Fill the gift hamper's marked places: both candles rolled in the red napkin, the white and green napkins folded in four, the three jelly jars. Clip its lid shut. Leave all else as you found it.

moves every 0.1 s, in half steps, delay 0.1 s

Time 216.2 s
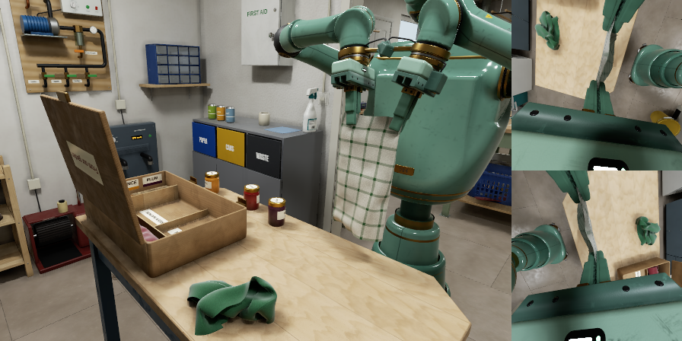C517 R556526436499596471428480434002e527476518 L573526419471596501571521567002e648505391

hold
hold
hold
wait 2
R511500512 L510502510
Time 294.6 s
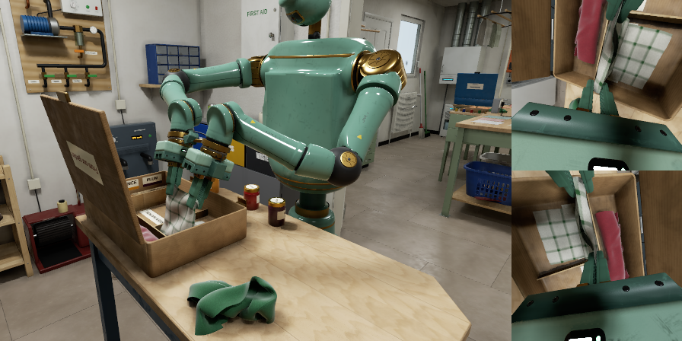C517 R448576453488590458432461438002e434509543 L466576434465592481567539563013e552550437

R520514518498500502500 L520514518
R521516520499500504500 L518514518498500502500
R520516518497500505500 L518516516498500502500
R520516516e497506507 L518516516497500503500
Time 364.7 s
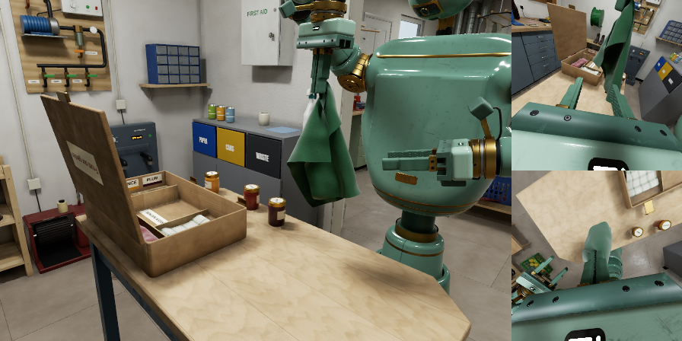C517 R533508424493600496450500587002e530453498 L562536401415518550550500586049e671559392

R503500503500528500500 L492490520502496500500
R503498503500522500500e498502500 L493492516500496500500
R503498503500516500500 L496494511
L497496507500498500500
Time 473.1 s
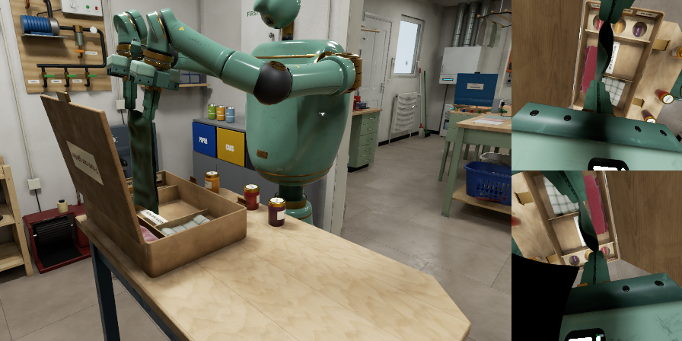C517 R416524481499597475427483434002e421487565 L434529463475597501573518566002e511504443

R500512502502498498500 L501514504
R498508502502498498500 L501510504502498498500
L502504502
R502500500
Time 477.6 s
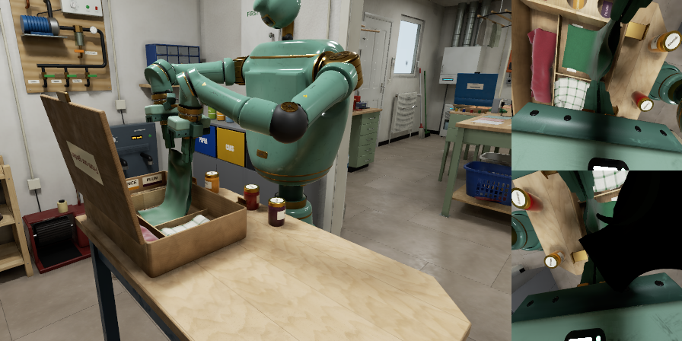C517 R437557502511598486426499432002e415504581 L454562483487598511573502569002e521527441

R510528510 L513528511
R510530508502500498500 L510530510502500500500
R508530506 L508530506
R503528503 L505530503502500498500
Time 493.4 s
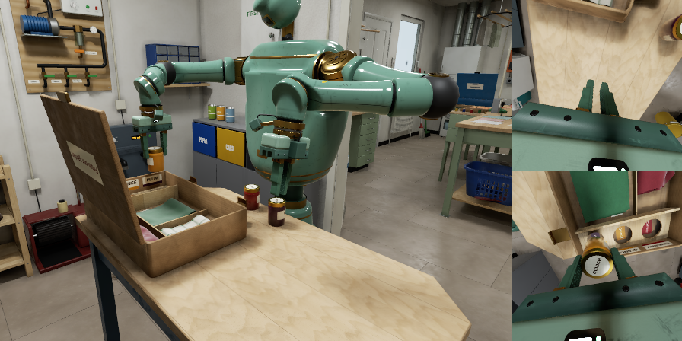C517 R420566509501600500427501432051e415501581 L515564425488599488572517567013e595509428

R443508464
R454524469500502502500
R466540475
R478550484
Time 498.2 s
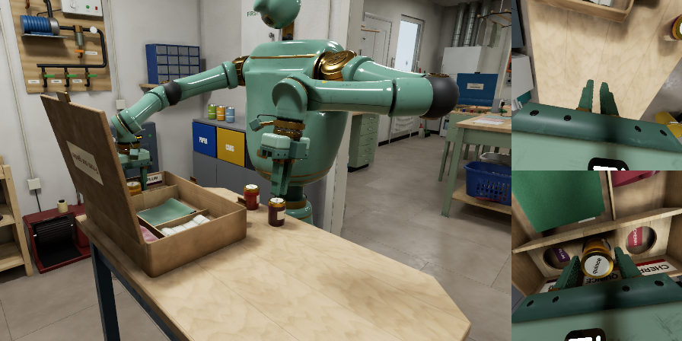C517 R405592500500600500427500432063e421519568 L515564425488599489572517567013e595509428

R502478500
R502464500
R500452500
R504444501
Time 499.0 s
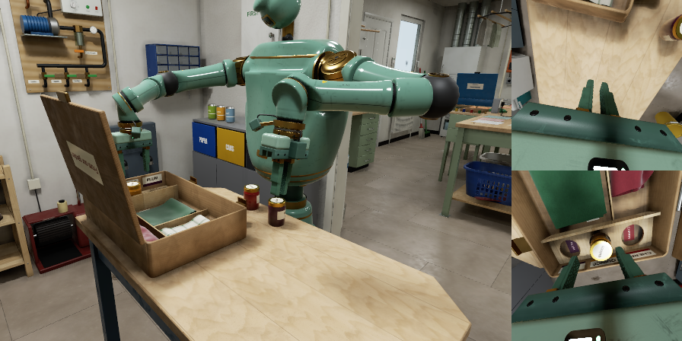C517 R409576499500600499427499432067e418511571 L515564425488599489572517567013e595509428

R565474498502500500500
R569480495
R570486492
R570494491
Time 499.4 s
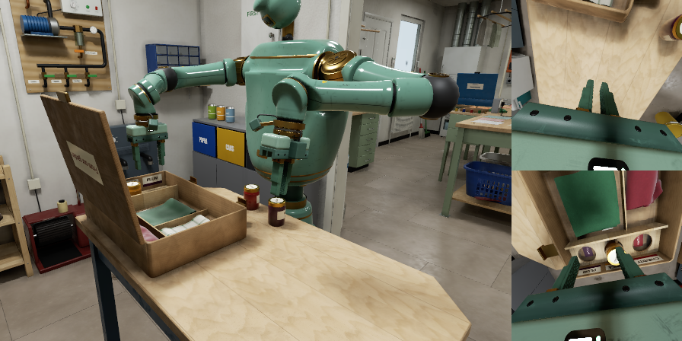C517 R422571499500600499427500432067e418507571 L515564425488599489572517567013e595509428

R571498488
R571500488
R571500488
R571502486500500498505
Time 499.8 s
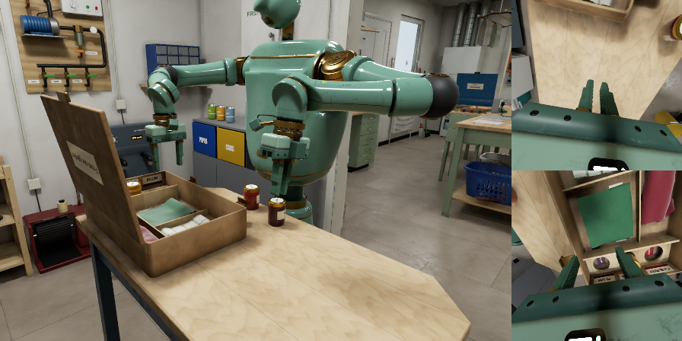C517 R437570496500600500427500432067e419505567 L515564425488599489572517567013e595509428

R571502486
R571502486
R571500488502500500497
R573502488
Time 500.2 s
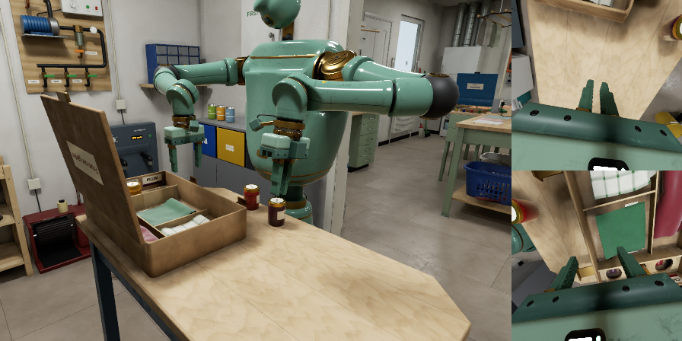C517 R452571493501600499427500432071e422505561 L515564425488599489572517567013e595509428

R573502488500500500500
R573502486
R571500486
R571502488
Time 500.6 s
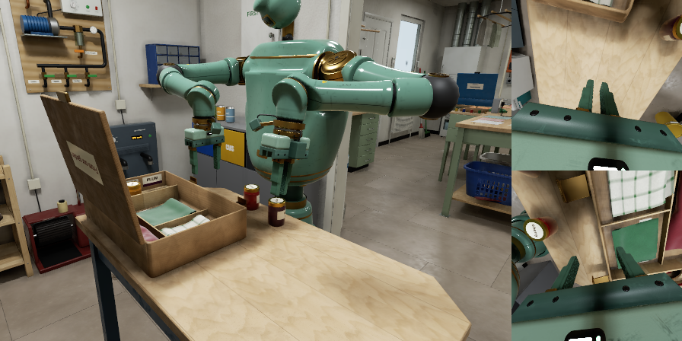C517 R467571491501600500427500432069e427504552 L515564425488599489572517567013e595509428

R571502488500500500505
R569504487500500500503
R567508487
R563514488
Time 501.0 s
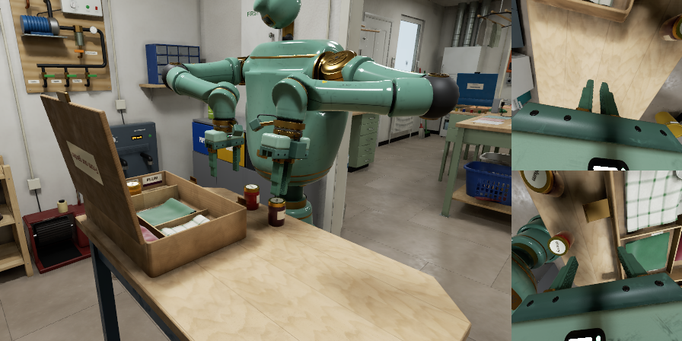C517 R482572488500600500427500432072e434504543 L515564425488599489572517567013e595509428

R557520487
R544522486
R534522488
R523516493
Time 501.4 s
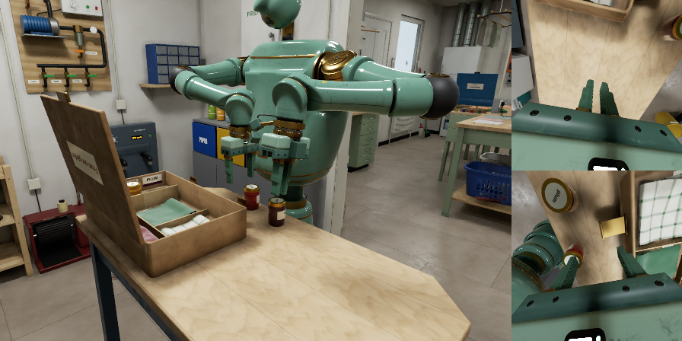C517 R492576485500600500427500432072e442506536 L515564425488599489572517567013e595509428

R512508497
hold
hold
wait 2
B500500504
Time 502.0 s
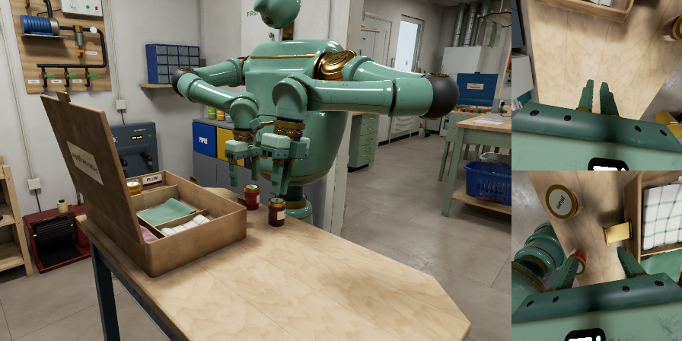C517 R495578485500600500427500432072e444508534 L515564425488599489572517567013e595509428

B500500515
B500500532
B500500549
B500500560
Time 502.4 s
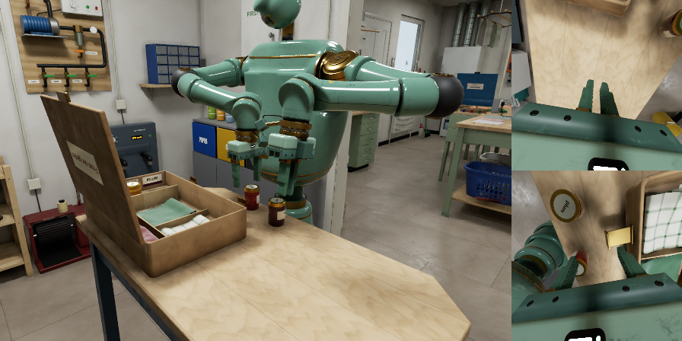C517 R499578482501600500431500427072e446508527 L524564424489599488568517572013e605509433

B500500565
B500500563
B500500555
B500500542
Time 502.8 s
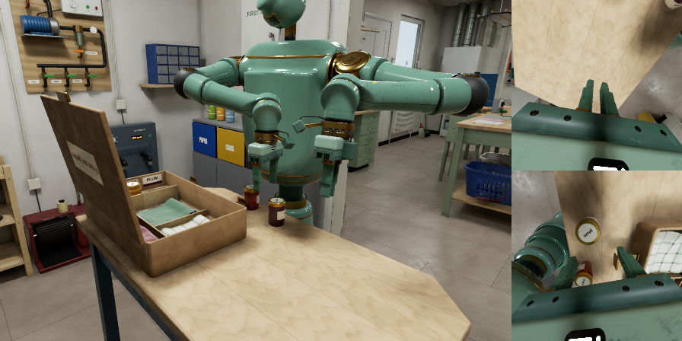C517 R512578477500600500444500417072e451508514 L545564423490599486555517582013e622509444

B500500525
hold
hold
hold
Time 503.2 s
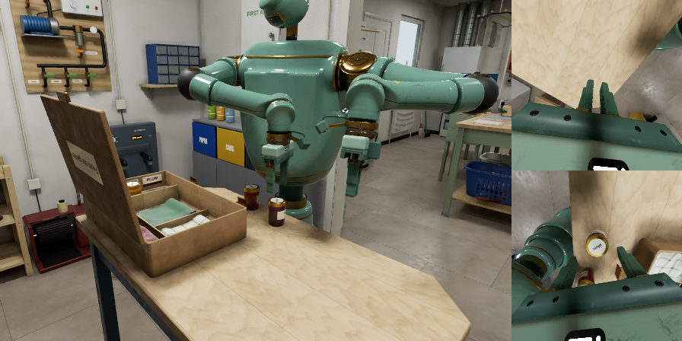C517 R518578475500600500451500413072e455508507 L556564424491599485548517586013e631509451

hold
hold
R502506500
R503516497500500500503
R505528495
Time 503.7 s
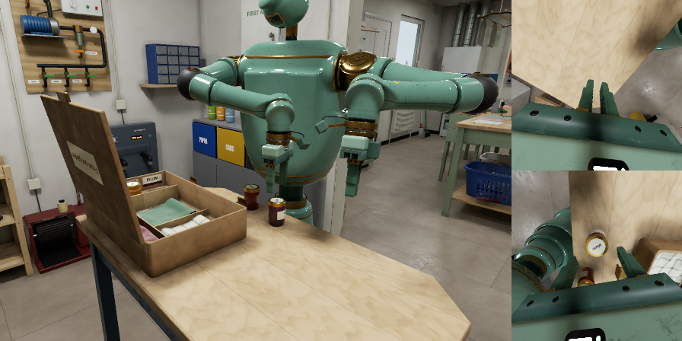C517 R518579475500600500451500413072e455508507 L556564424492599485548517586013e630509451

R505536497498500500493
R504540499498500500500
R502540502
R500538502
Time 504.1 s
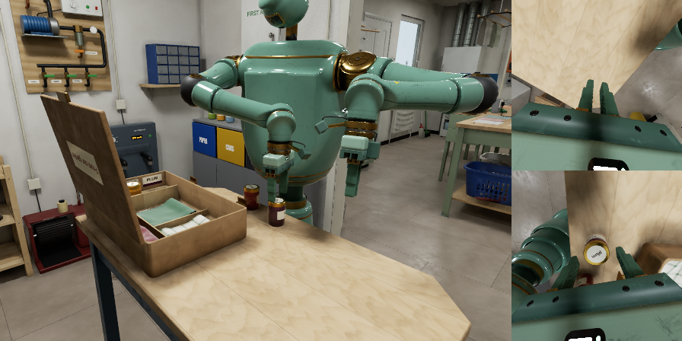C517 R519587474500600500451500413068e457515507 L556564424492599485548517586013e630509451

R500534500500500500496
R500528500
R498520500
R500510502
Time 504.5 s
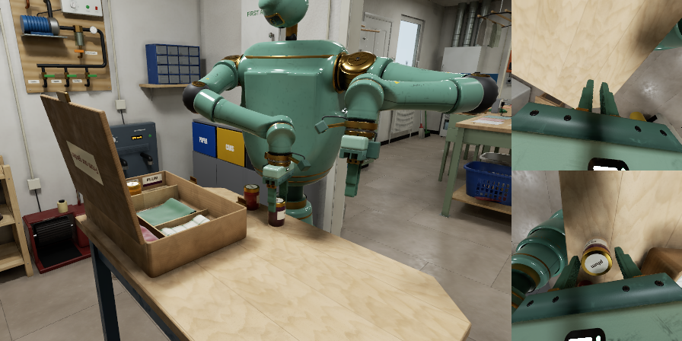C517 R519593474500600500451500413064e458518508 L556564424492599485548517586013e630509451

hold
hold
R498498500500500500503
hold
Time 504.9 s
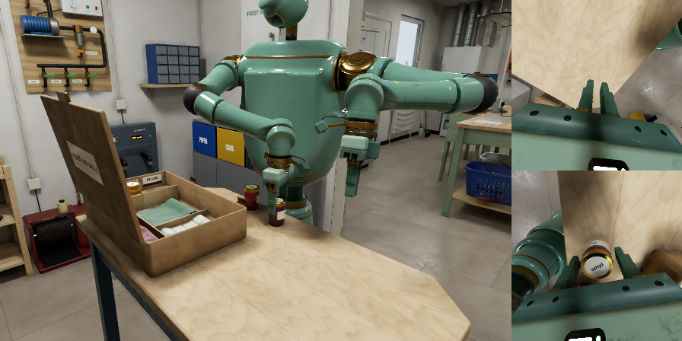C517 R519595474500600500451500413064e459519508 L556564424492599485548517586013e630509451

R500500500500500500495
R500500500500500500487
hold
R500498500500500500489
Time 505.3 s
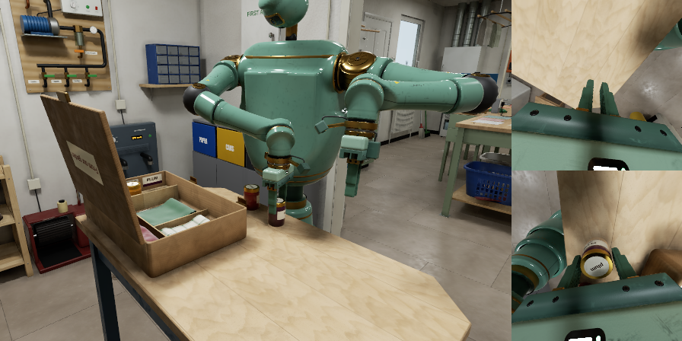C517 R519595474500600500451500413054e459519508 L556564424492599485548517586013e630509451

hold
hold
hold
R500498502498500500491
hold
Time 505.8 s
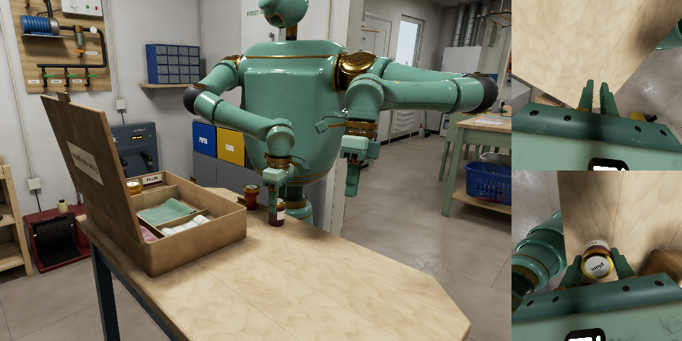C517 R519595474500600500451500413051e459519508 L556564424492599485548517586013e630509451

R500498500500500500500
hold
hold
R500498502
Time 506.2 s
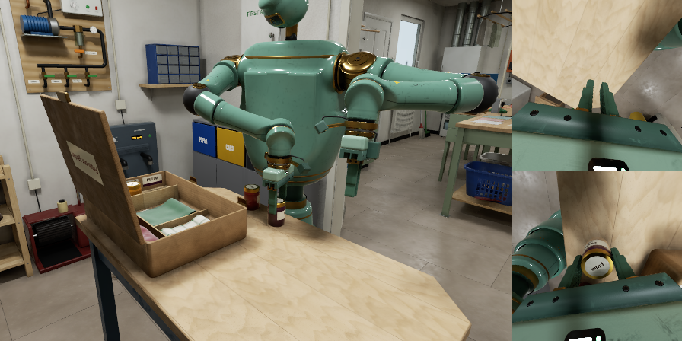C517 R519595474500600500451500413051e459519508 L556564424492599485548517586013e630509451

hold
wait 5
R498484500
R498468500
R500454500
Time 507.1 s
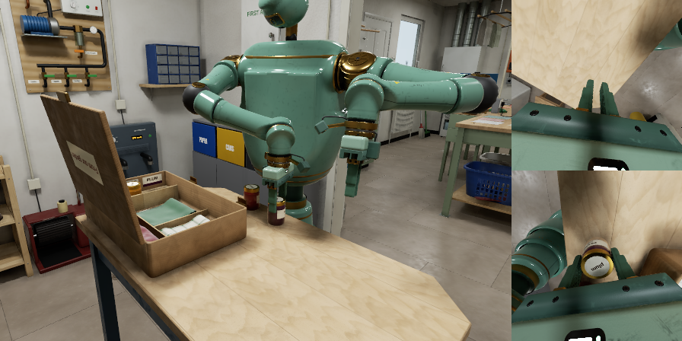C517 R519593474500600500451500413051e458518508 L556564424492599485548517586013e630509451

R500444502
R500432502
R498428502
R489434507
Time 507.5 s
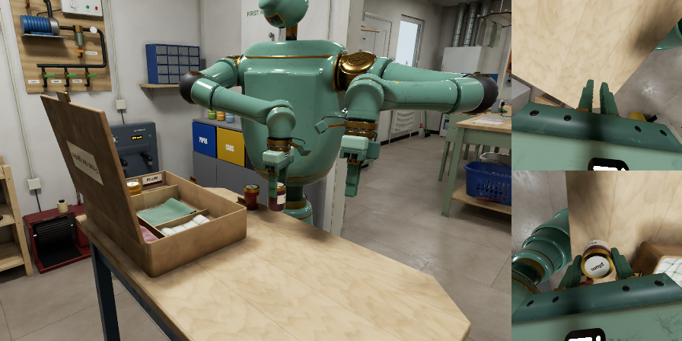C517 R519579474500600500451500413051e456508507 L556564424492599485548517586013e630509451

R476444512
R457458518
R444470523
R434478527
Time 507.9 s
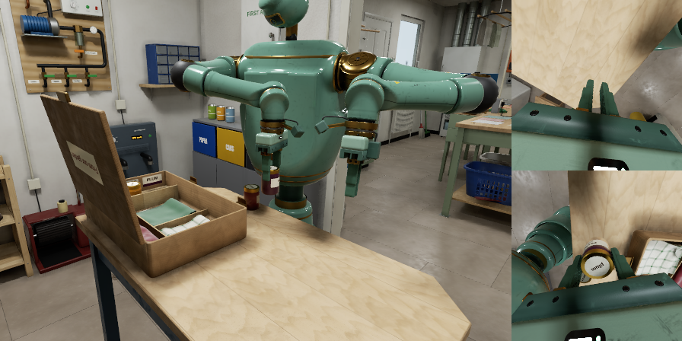C517 R512570476500600499451500413051e450502508 L556564424492599485548517586013e630509451

R432482527
R432484527
R432484527e442494542
R433488529500504500500
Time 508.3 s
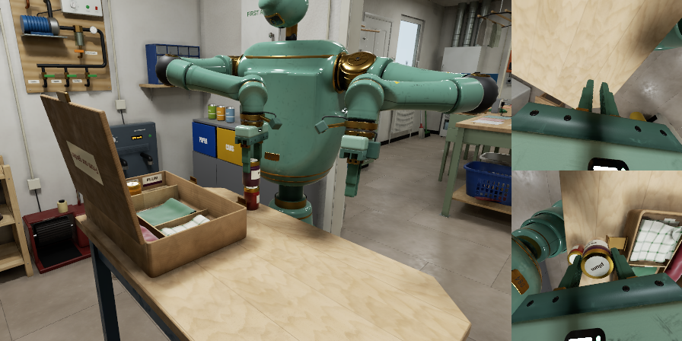C517 R498566482500600499451500413051e437498516 L556564424492599485548517586013e630509451

R433494531500506500500
R433498531502508502500
R431498532502508502500
R431500532500508500500
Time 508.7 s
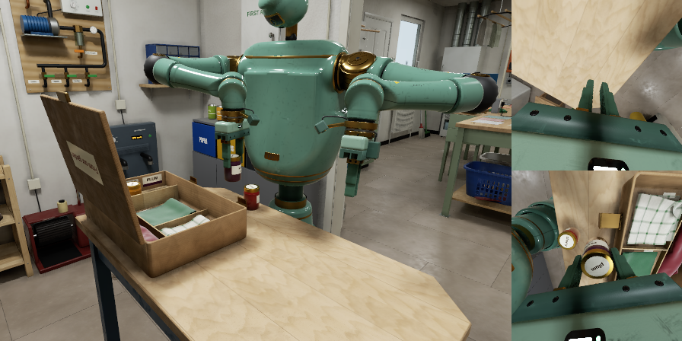C517 R484565488500600500447500415051e426497525 L556564424492599485548517586013e630509451

R431500532500508500500
R433500531500508500500
R433500531500508500500
R433500531500508502500
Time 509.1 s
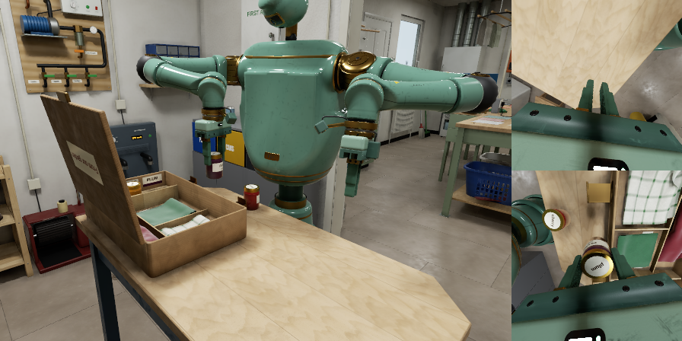C517 R470565494501600499442500418051e415497538 L556564424492599485548517586013e630509451

R431498532502510502500
R431498532502508500500
R431498532500508500500
R434500533500508500500
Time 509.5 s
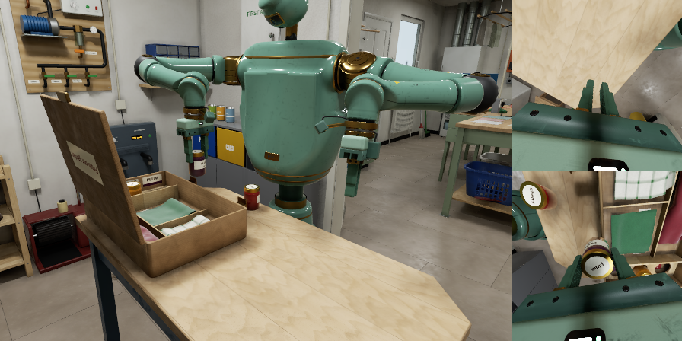C517 R455566501501600500438500422051e408497552 L556564424492599485548517586013e630509451

R434498533500510502500
R433498531500510502500
R431498532500508500500
R431500532500508500500
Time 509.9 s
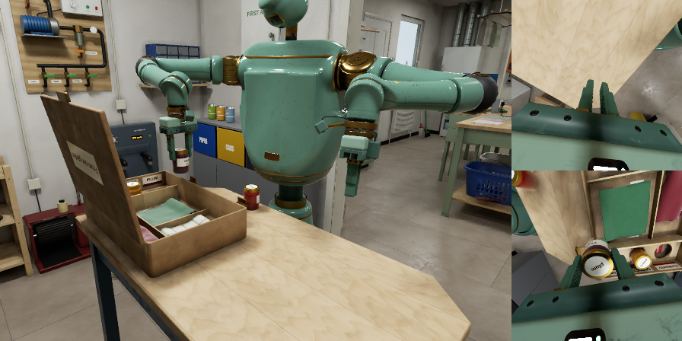C517 R441566507501600500432500426051e404498567 L556564424492599485548517586013e630509451

R433500531500508500500
R435502529500508502500
R440508524500508502500
R452524513
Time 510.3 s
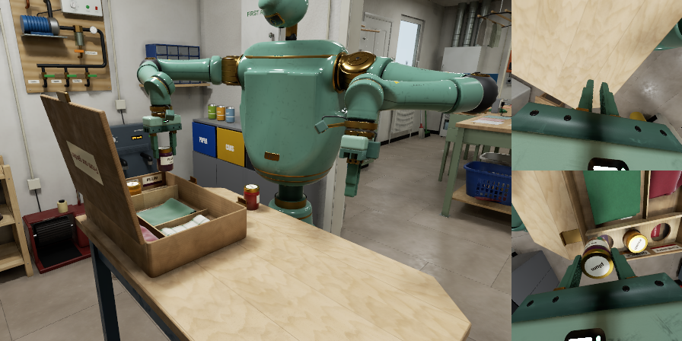C517 R427566513501600499428500430051e403499580 L556564424492599485548517586013e630509451

R464540504500502500500
R479550499
R489550496
R497544497
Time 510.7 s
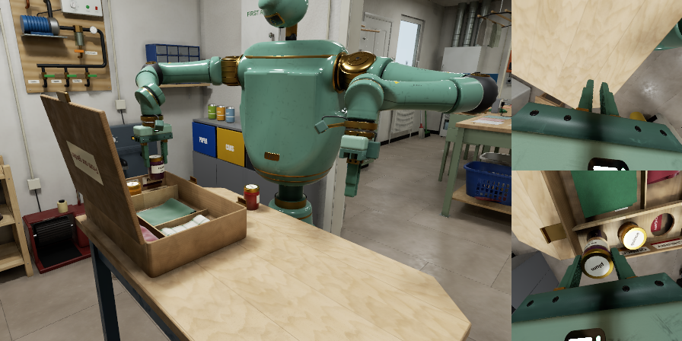C517 R420575514501600500427500431051e403502583 L556564424492599485548517586013e630509451

R502534500
R502518500
hold
hold
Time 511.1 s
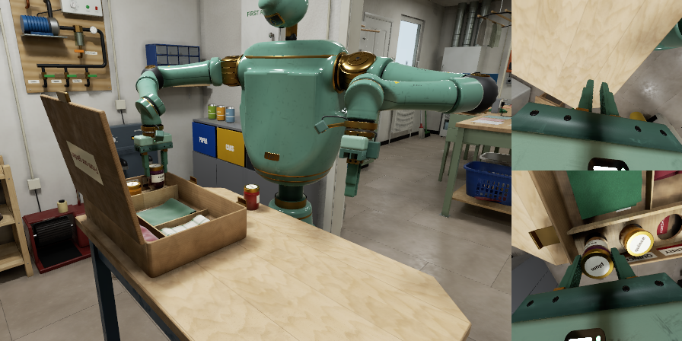C517 R420581514501600500427500431051e404506582 L556564424492599485548517586013e630509451

R500498502
hold
R502502502
R504508501500502502500
R504510501
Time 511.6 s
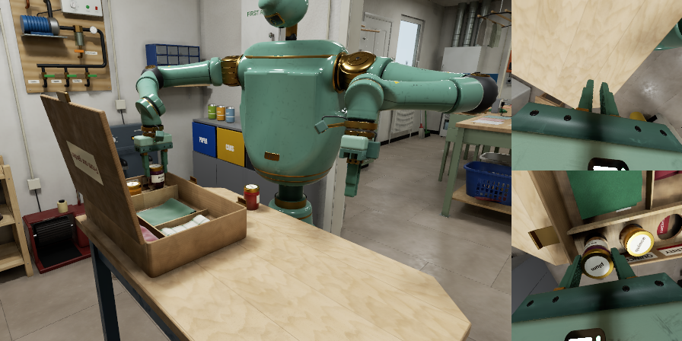C517 R420582514500600499427500432051e404506582 L556564424492599485548517586013e630509451

R504510499
R502510500
R502510502
R502510502
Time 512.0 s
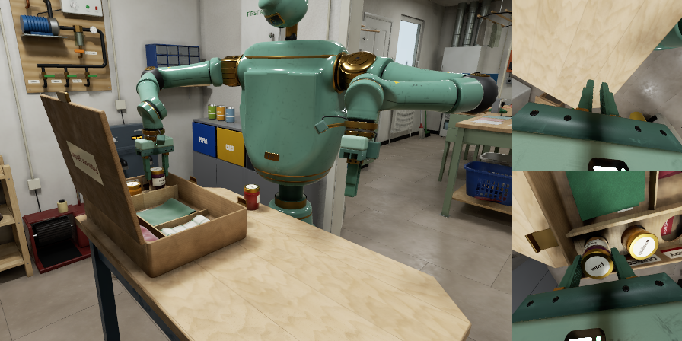C517 R421585514500600500427500432051e404507581 L556564424492599485548517586013e630509451

R500510502
R500510500
R500508500
R500508500
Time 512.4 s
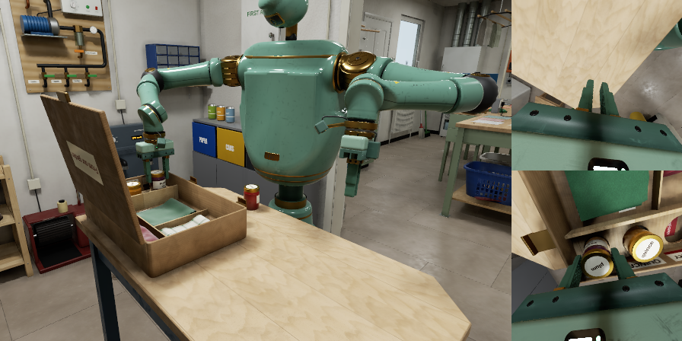C517 R421587514500600500427500432051e404508581 L556564424492599485548517586013e630509451

R500510500
R500510500
R500510502
R500510502
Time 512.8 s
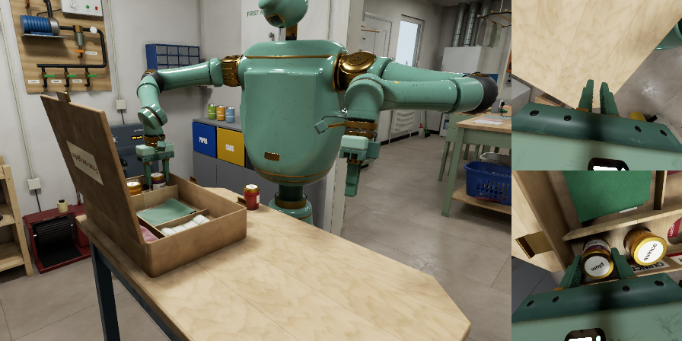C517 R421590514500600500427500432051e404510580 L556564424492599485548517586013e630509451

R500510500
R500508500
R500508502
R500510502
